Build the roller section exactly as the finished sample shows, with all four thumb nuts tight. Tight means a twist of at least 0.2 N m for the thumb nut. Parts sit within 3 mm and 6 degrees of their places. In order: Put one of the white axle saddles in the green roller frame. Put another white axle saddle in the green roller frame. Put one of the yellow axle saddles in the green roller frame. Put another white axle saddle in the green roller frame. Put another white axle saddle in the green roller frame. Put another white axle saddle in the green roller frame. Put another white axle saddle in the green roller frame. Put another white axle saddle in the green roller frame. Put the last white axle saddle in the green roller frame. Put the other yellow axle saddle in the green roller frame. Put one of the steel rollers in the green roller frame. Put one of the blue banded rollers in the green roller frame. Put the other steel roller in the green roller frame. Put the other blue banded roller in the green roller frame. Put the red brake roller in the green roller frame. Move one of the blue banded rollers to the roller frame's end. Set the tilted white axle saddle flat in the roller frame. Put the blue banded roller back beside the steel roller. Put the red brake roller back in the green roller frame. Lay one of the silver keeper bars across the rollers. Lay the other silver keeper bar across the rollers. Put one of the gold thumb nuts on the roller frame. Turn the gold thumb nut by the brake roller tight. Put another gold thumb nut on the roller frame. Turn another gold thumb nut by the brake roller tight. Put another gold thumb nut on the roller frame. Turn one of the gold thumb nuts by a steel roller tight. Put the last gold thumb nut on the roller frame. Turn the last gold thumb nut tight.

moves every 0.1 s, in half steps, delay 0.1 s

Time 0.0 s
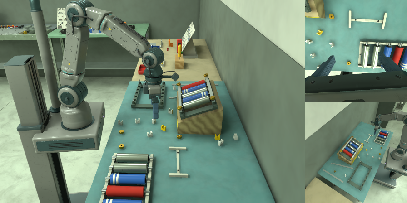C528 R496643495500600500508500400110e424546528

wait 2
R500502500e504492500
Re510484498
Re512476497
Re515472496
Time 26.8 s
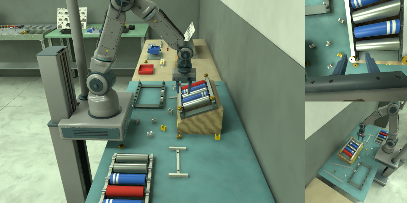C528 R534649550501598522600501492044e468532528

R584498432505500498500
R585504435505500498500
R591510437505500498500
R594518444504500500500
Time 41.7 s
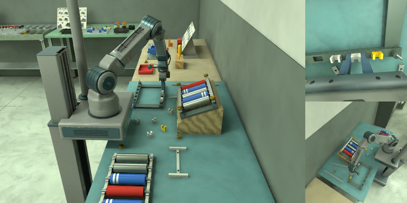C528 R509693658500600500508500600023e492575594

hold
R496500498499500502514
R496500498499500502512
hold
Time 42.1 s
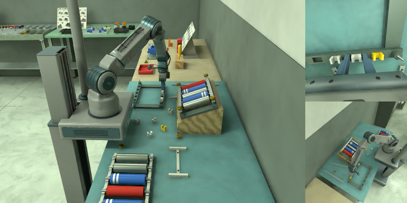C528 R508693658500600500508500600037e492575594

hold
R500484500
R500456500
R501438480500504500500
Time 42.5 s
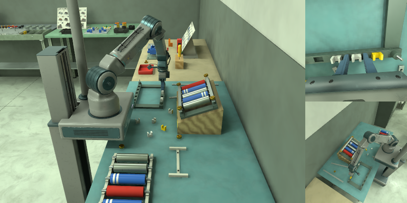C528 R508691658499600500508500600035e492575594

R505438449500508500500e485438457
R509454422498512499500
R509472409500514500500
R510488402500516500500
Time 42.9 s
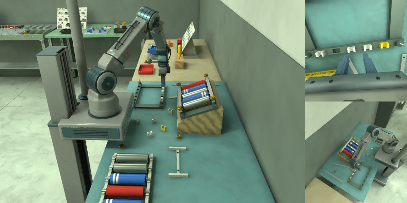C528 R509680646500600500514500599035e489563585

R512492399500516500500
R511494401499516502500
R509498404499516502500
R506504414498512499500
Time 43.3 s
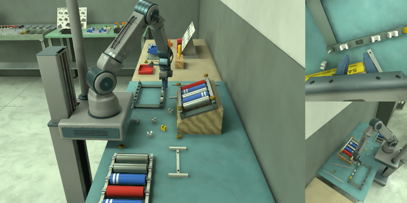C528 R511678625500600501526500597035e489554573

R505506427498510499500
R503504448
R503502475
hold
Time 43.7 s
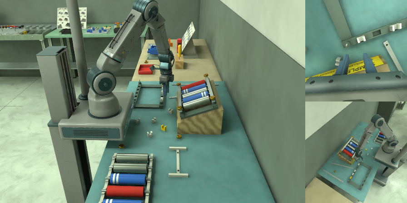C528 R512679611500600500532500595035e488549565

hold
hold
B498500500
B491500500
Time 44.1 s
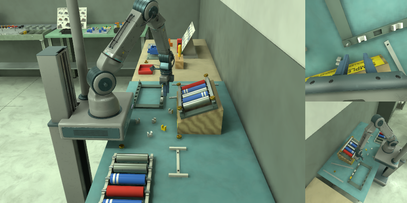C528 R512679611500600500532500595035e488549565

B480500500
B470500501
R496498500 B460500502
B452500502
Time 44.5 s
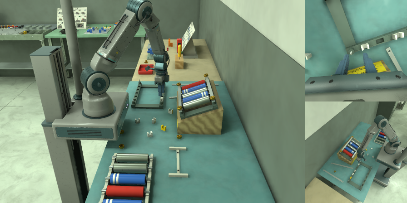C528 R503679612500600500532500595035e481549565

B445500502
B439500502
B434500501
B432500500
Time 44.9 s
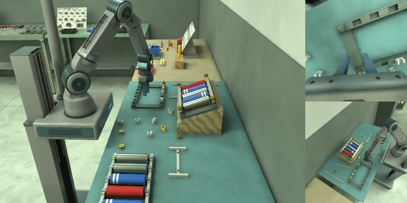C528 R478679614500600500532500595035e458549567

B431500500
B431500500
B433500500
B437500500
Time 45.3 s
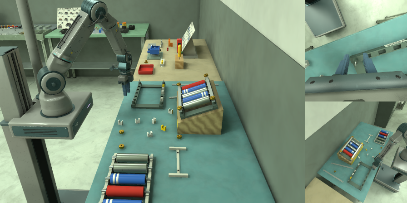C528 R449679616500600500532500595035e429549569

B443500500
B449500500
B457500500
B466500500
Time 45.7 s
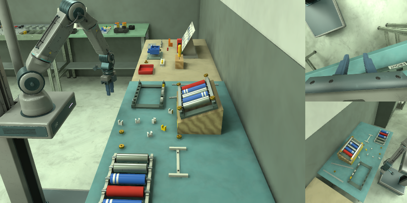C528 R425679617500600500532500595035e404549571

B476500500
B486500500
hold
hold
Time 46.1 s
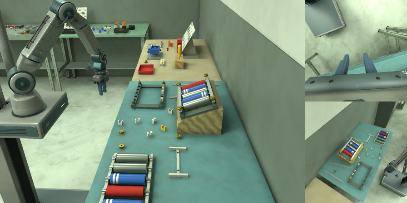C528 R416679618500600500531500595035e392549572

hold
hold
hold
R517496470500518500509 B500500500
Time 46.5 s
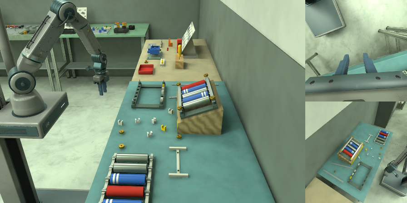C528 R416679618500600500532500595035e392549572

R535494437500536500500
R546496415500554500500
R550498411500568500500
R550500411500576500500
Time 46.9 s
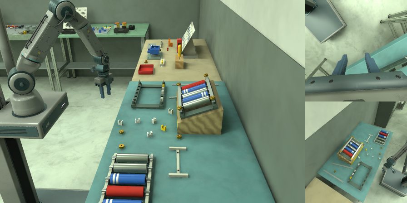C528 R423678605500600500559500581044e393547567

R551498409500576500500
R551496409500576500500
R550498411500578500500
R548506410500578500500
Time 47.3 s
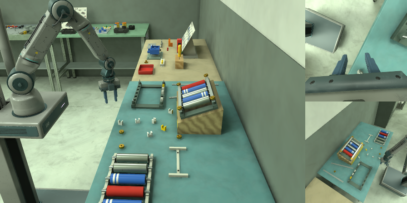C528 R434678585500600500593500536044e394546559

R546514409500576500500
R546522409498570499500
R544530419498560499500
R529538445500544500500
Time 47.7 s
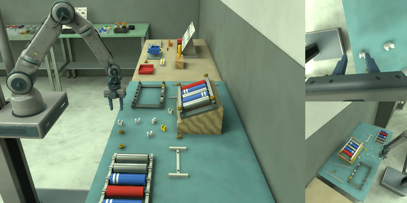C528 R444682566500600500598500483044e398548553

R515540469500528500500
R505524489
R501508498
R500500500
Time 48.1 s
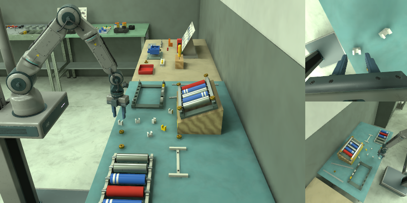C528 R447688560500600500594500466044e404553551

R500500500500500500500
R500502500
R500512500
R502524501
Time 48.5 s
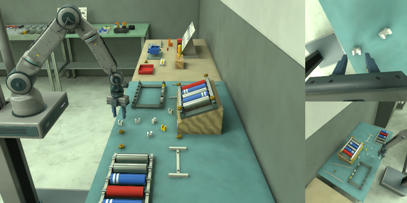C528 R447688560500600500594500466044e405553551

R502536501
R500538500
R498528499
R500516500
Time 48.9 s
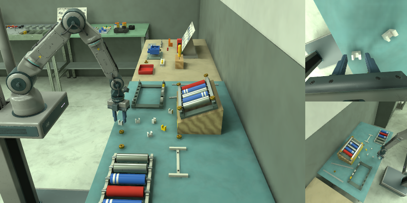C528 R447696560500600500594500466044e409557552

hold
R500502500
R498500499500500500471
hold
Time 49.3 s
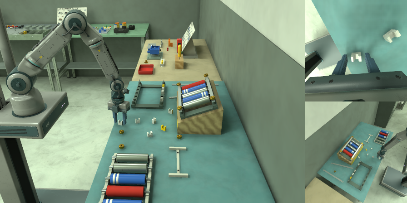C528 R447697560500600500594500466044e410559552

hold
hold
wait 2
R504466506500508500490e477478511
R507432517500520500500
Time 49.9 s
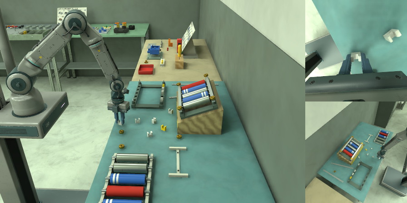C528 R447697560499600500594501465023e410559552

R510424547500536500500
R515438574500550500500
R522454595500560500500
R526466606500564500500
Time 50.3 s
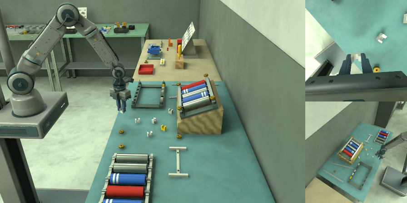C528 R450682572500600500579500439023e401552559

R524478610500566500500
R522488611500568500500
R523492609500568500500
R527492609500566500500
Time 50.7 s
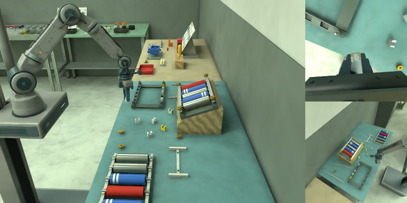C528 R455677595500600500541500409023e397555576

R529494610500562500500
R529500605501554498500
R521524579501538498500
R513548546501522498500
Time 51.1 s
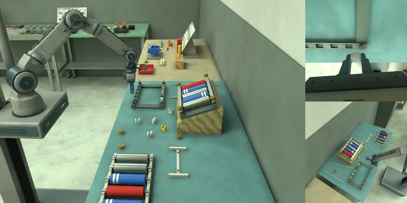C528 R461677618500600500499500400023e396564591

R506558519502510501500
R502550505
R501530498501500498500
hold
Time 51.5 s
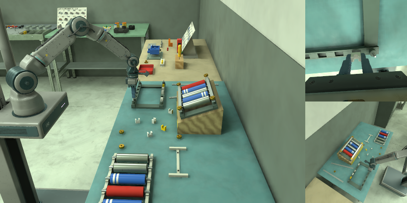C528 R462688622500600500492500400023e399573596

hold
hold
R498506499
R498512499
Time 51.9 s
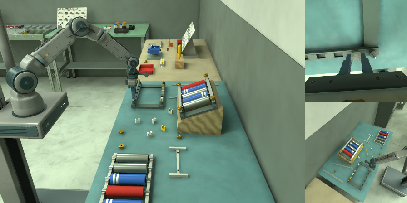C528 R462689622501600500492500400023e399574596

R498512499
R500510500
R499508497
R499506497
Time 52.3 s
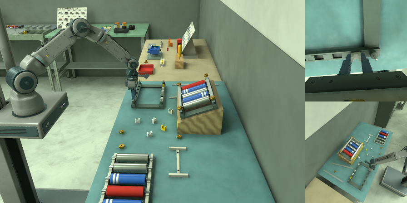C528 R462691622500600500492500400023e400575597

R500508496
R500512496
hold
R499504497
